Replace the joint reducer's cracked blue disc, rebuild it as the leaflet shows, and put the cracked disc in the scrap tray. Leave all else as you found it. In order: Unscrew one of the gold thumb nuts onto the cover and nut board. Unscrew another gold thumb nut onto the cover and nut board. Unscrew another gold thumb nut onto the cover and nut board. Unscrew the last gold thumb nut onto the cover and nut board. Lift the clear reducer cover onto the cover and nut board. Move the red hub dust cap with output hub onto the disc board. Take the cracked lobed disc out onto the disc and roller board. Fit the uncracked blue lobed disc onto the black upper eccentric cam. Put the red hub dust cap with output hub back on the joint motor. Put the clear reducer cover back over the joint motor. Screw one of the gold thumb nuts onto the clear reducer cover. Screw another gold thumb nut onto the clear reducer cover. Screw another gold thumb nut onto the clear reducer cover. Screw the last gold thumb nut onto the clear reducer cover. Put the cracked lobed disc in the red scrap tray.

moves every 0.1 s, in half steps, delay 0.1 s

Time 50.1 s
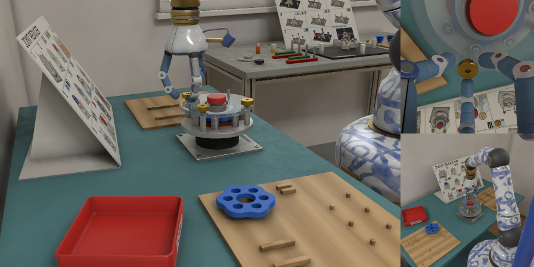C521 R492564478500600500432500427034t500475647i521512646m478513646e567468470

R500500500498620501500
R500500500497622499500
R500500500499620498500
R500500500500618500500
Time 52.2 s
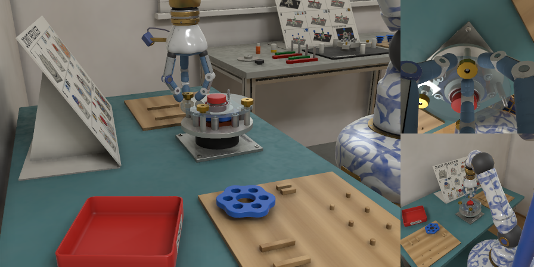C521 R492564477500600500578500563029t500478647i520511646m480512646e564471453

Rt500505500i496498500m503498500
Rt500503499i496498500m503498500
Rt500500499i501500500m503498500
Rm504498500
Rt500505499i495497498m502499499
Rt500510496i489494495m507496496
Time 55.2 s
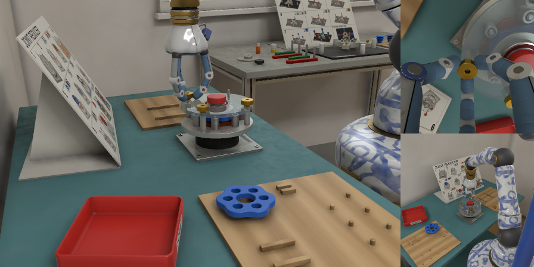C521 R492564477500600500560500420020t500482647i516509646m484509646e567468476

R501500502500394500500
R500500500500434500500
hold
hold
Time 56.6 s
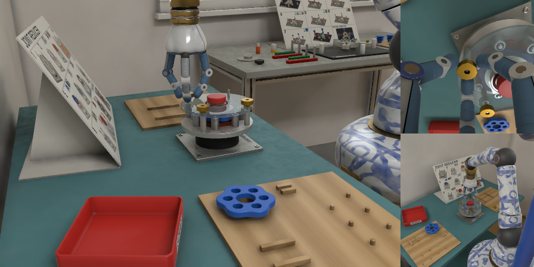C521 R492564478500600500580500439028t500478647i519511647m481511646e567469478

R500498500498620501500m499501500
R502498499500620500500i501501500
R502500499500620500500
R500500500499620498500
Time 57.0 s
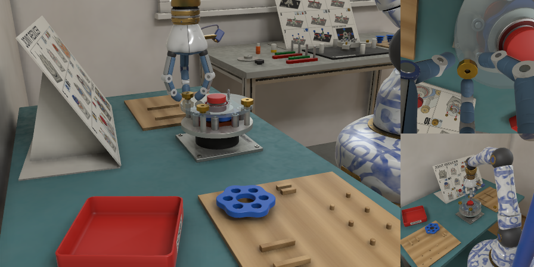C521 R492563478500600500504500400034t500475647i521512647m478513646e567468474

R500500500499620498500
R500500500500620500500
R500500500500618500500
R500500500498620501500
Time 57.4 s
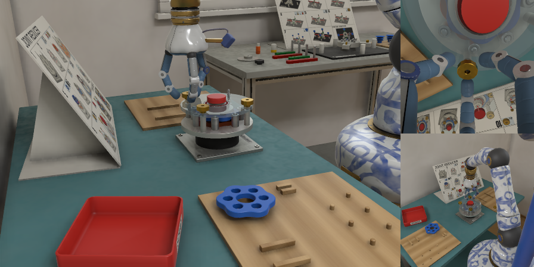C521 R492564477500600500424500435034t500475647i522512647m478513646e567468470

R500500500498622501500
R500500500500622500500
R500500500500620500500
R500500500498620501500
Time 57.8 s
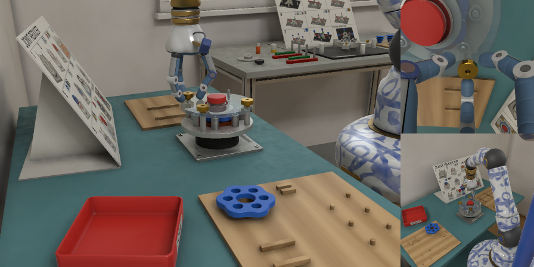C521 R492564478500600500402500518034t500475647i522512647m478513646e566468465

R500500500498620501500
R500500500500620500500t500500499
R500500500500620500500
R500500500500620500500
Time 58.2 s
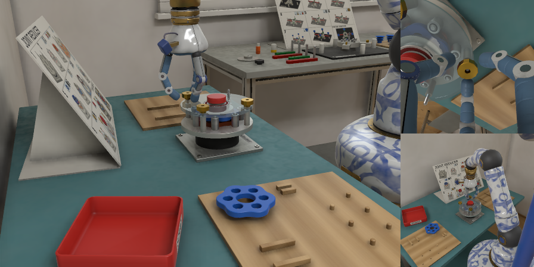C521 R492564478500600500453500588034t500475647i522512647m478513646e565469461

R500500500500620500500
R502500499498618501500
R502500499498614501500
R500500500500600500500
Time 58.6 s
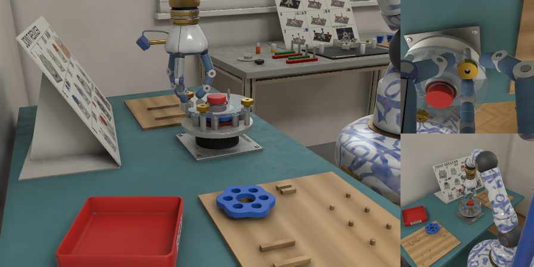C521 R492564477500600500540500592034t500475646i522512647m478513646e565470456

R500500500500562500500
R500500500500522500500
hold
hold
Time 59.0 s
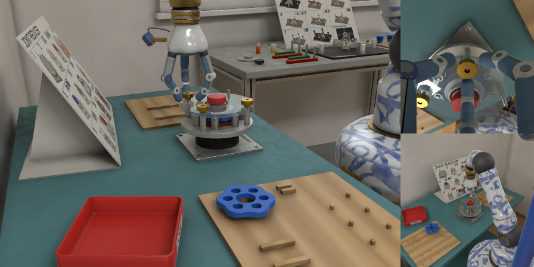C521 R493564477500600500578500562034t500475646i522512647m478513646e564471453

Rt500502500i498499500m502499500
Rt500504500i496498500m503498500
Rm503498500
Rt500504500i496498500m503498500
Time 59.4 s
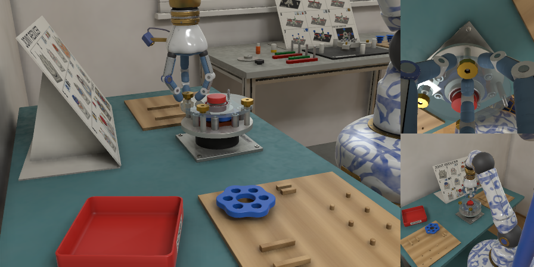C521 R492564477500600500578500562029t500478646i520511647m480512646e564471453

Rt500504500i496498500m503498500
Ri496497500m503498500
Rt500499500i500500499m504498500
Ri500500499m504498500
Rt500502499i496498498m501499499
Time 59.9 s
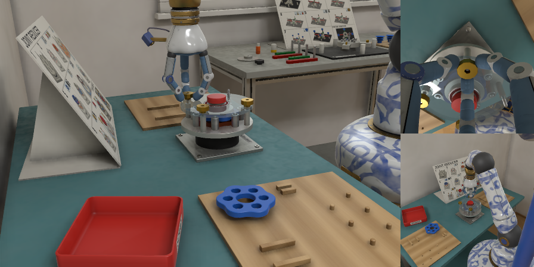C521 R493564477500600500578500563024t500479646i518510647m484509647e564471453

Rt500507498i491495497m506496497
R498500501500492500500
R500500500500454500500t500507498i490494496m508496496
R500500500500414500500t500507497i490493495m510495495
R500500500500390500500t500508496i488492494m511495494
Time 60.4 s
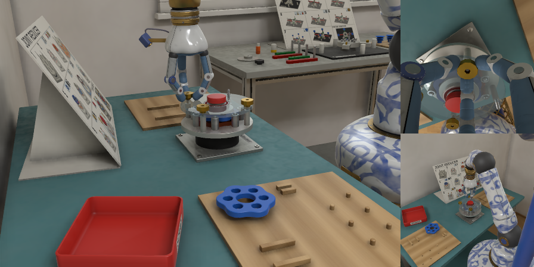C521 R492564477500600500561500579021t500481646i516510647m484509646e564471454

R500500500501384502500t500509496i487491493m513494494
R500498500501380502500t500510495i486490492m514493493
R500498500502378499500t500511495i485489491m515493492
R500500500502380499500
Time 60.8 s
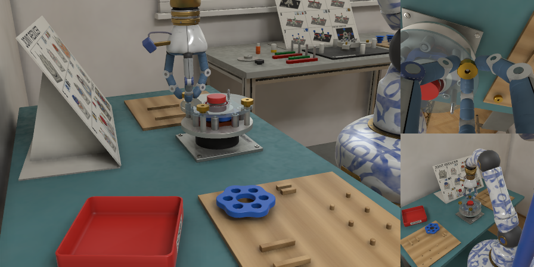C521 R492564477500600500480500598020t500482646i515510646m485509646e565469459

R500498500500380500500
R500498500500378500500
R500498500500380500500
R502498499502380499500
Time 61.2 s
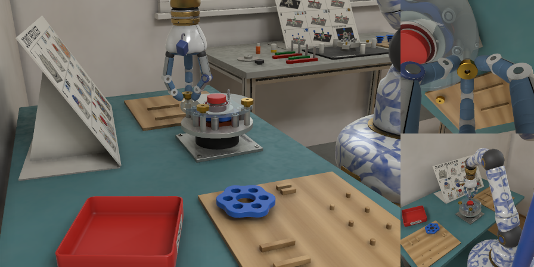C521 R492564478500600500411500545020t500482646i515510646m485509646e566468464

R500498500502380499500
R500498500500380500500
R502498499500380500500
R502498499502378499500
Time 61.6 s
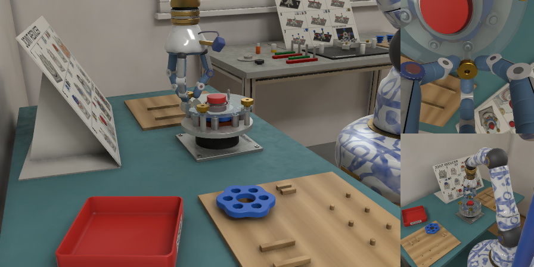C521 R492564478499600500409500458020t500482646i515510646m485509646e566468468

R502498499502380499500
R500498500500382500500
R501498502500380500500
R501498502500378500500i486489492m516494492
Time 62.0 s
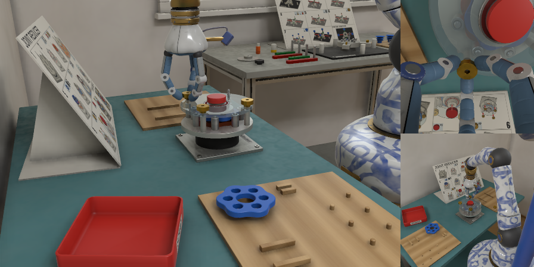C521 R492564477500600500475500403020t500482646i515510646m485508646e567468472

R501498502502378499500
R500498500501380502500
R501498502501382502500
R501498502500386500500
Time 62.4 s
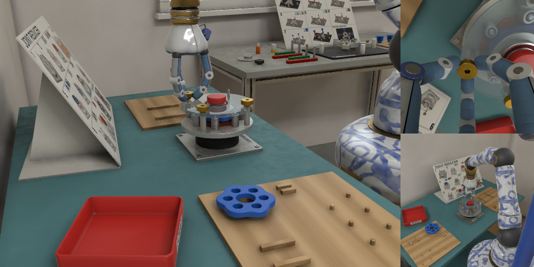C521 R492564477500600500561500421020t500482646i515510646m485509646e567468477

R501498502502396499500
R501498502500434500500
hold
hold
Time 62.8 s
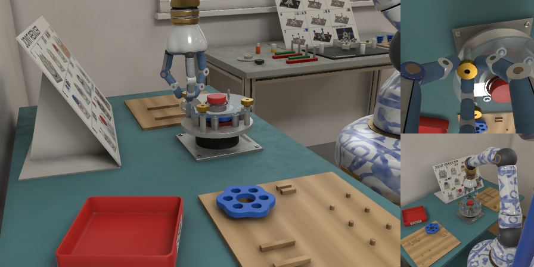C521 R492564477500600500595499470020t500482646i515509646m485509646e567469480

hold
Rt500505498i492495496m508497497
Rt500501500i499500500m501500500
R501500502500504500500t500499500i501500500m499500500
R500500500500514500500t500499500i502500500m499501500
R500500500500548500500t500498499i502501499m499501499
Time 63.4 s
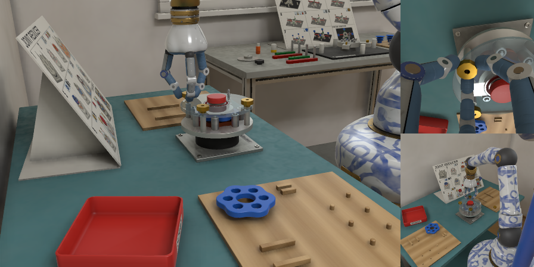C521 R492564478500600500595500469023t500481647i516510647m483510647e567469480

R500500500500584500500t500497499i502501499m498501499
R500500500500608500500t500496500i503502500m497501499
R500500500500618500500t500498500
R500498500500620500500i503501500m498501500
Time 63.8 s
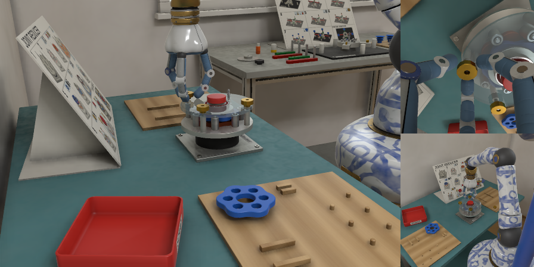C521 R492564478500600500565500424028t500477646i518511646m481511646e567469478

R501498497498620501500t500499501
R499500498498620501500m499501501
R500500500499620498500
R500500500499620498500i501500501
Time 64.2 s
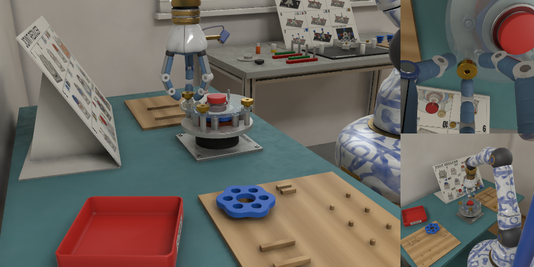C521 R492563477499600500481500402032t500476647i521512646m479512646e567468473

R502500499500622500500
R500500500500620500500
R500500500500622500500
R500500500498620501500
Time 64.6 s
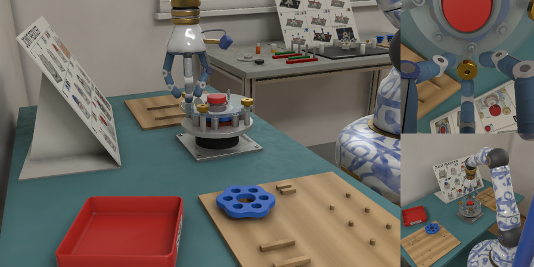C521 R492564477500600500412500453034t500476647i522512647m479513647e567468469

R500500500498620501500
R500500500498622501500
R500500500499620498500
R500498500499620498500
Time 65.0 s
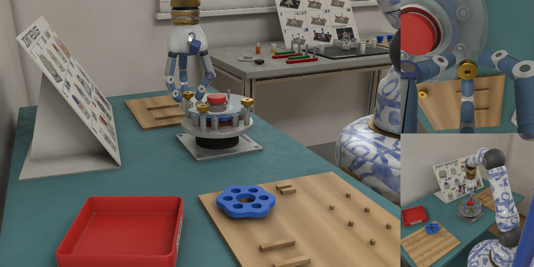C521 R492564477500600500408500540034t500476647i522512647m479513647e566468465

R500500500500622500500t500499500
R502500499500620500500
R502500499500620500500
R500500500500620500500
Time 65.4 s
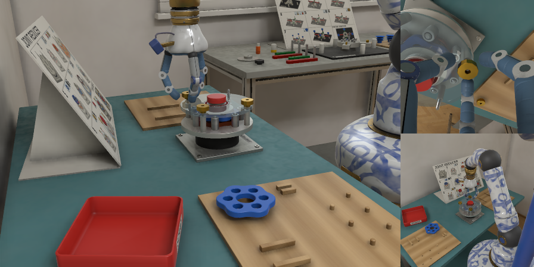C521 R492564477501600500474500597034t500475647i522512647m479513647e565469460

R500500500500620500500
R500498500501614502500
R500498500501600502500
R500500500500562500500
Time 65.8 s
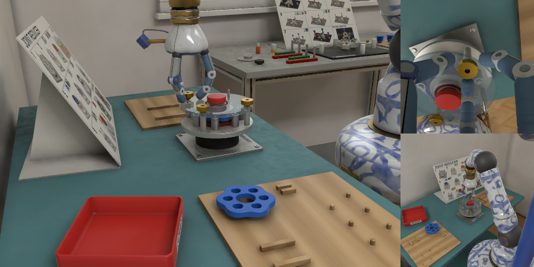C521 R492563477500600500558500581034t500475647i522512647m479513647e564470455

hold
R500500500500502500500
hold
hold
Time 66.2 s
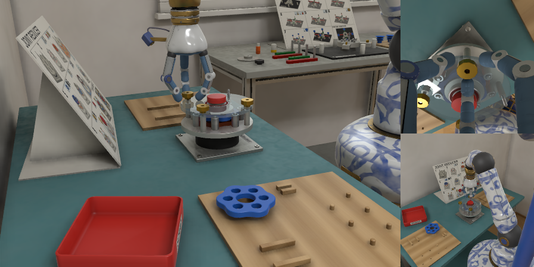C521 R492564477500600500578500562034t500475647i522512647m479513647e564471453

hold
Rt500506500i495498500m504497500
hold
Rt500506500i495497500m504497500
Rt500506500i495497500m505497500
Rt500501500i495497500
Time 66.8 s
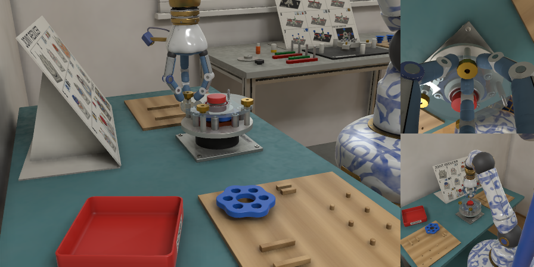C521 R492564477500600500578500563025t500480647i518510647m482510647e564471453

Rt500500499i499499499m505497500
Rt500506497i493496496m505497497
Rt500512495i487493493m511494494
Rt500514494i485492492m512493492
Rt500512495m512493493
R500498500500476500500
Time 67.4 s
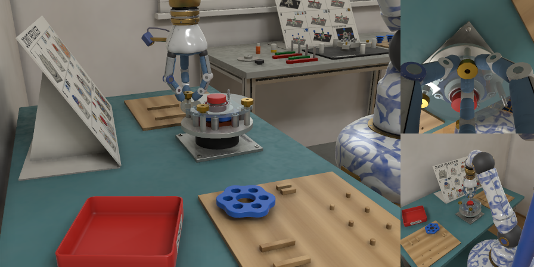C521 R492564477500600500578500563020t500482647i516509647m485509647e564471453

R500498500500432500500
R501498502500400500500i486491492
R501498502500384500500t500512495i486490492m514493493
R500498500500380500500t500513494i485489491m515492492
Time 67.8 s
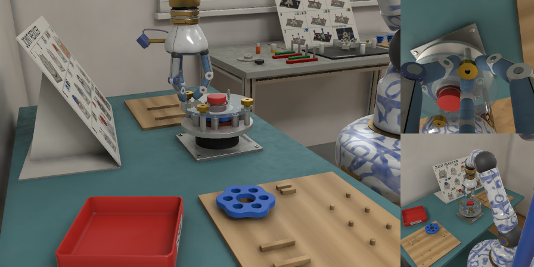C521 R492564477500600500545500589020t500482647i515510647m485508646e564470456

R500498500500378500500
R500498500500380500500
R500498500500380500500
R500498500500378500500
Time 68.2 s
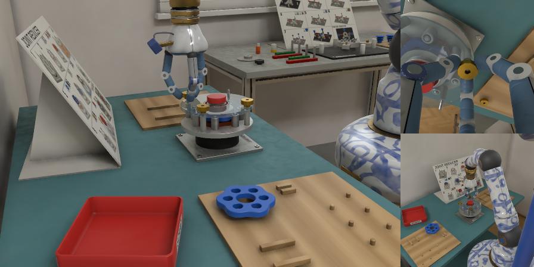C521 R492564477500600500459500591020t500482647i515510647m485508646e565469461

R500498500501380502500
R500498500501380502500i486488491
R500498500502380499500
R500498500502380499500
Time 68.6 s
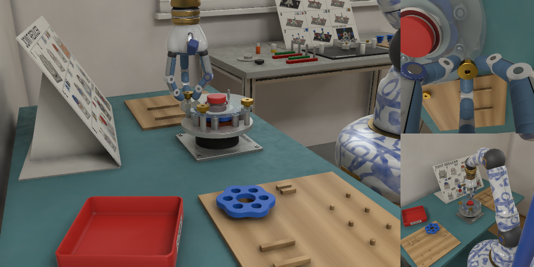C521 R492564478499600500403499524020t500482647i515510647m484508646e566468466

R500498500500378500500i486488492m516493491
R502498499500380500500
R502498499502380499500
R502498499502378499500
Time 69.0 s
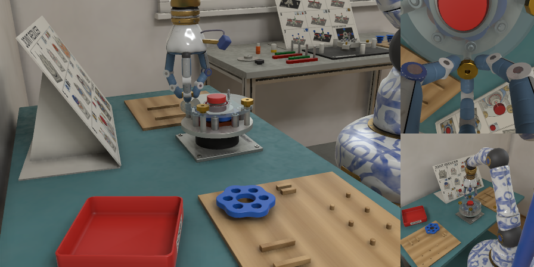C521 R492564478500600500420500439020t500482647i516509647m485509646e567468470

R500498500500380500500
R500498500500380500500
R502498499500380500500
R503498501500380500500
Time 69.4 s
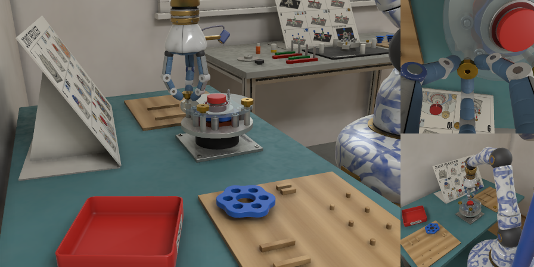C521 R492563477500600500498500400020t500482647i516509647m485509646e567468474

R503498501501380502500
R501498502501380502500
R501498502500384500500
R501498502500412500500
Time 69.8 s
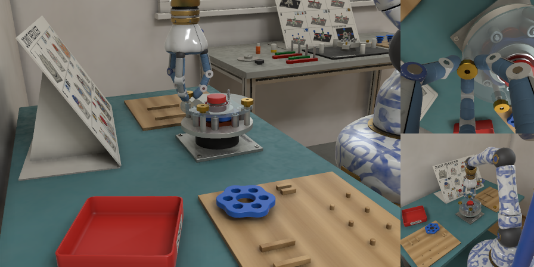C521 R492563477500600500576500435020t500482647i516509647m485509646e567469478

R501498502500458500500
hold
R501498502500500500500
hold
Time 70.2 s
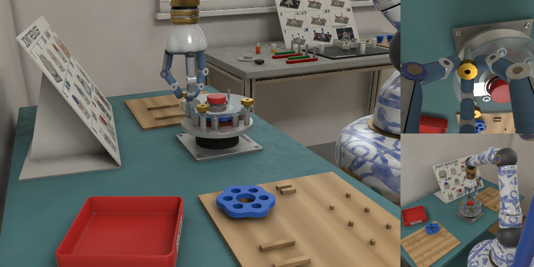C521 R492563477500600499596500470020t500482647i516509647m485509646e567469481

Rt500507497i492494496m508495496
R501498502500502500500t500501500i499500500m501500500
R501498502500504500500t500499500i501500500m499501500
R500500500500506500500t500499500i502500500m499501500
R500500500500528500500t500498499i502501499m499501499
R500500500500568500500t500497499i503501499m498501499
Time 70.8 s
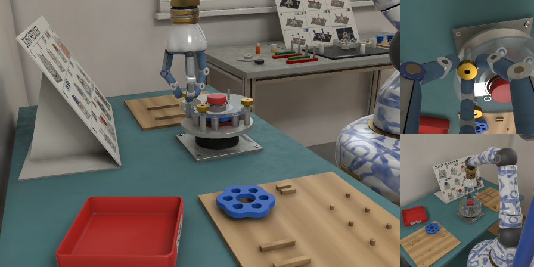C521 R492563478500600499594500466024t500480647i517510647m482510647e567469480

R502500499500600500500t500494500i504503500m495502500
R500500500500614500500t500496500
R500498500500618500500m498501500
R500498500500620500500
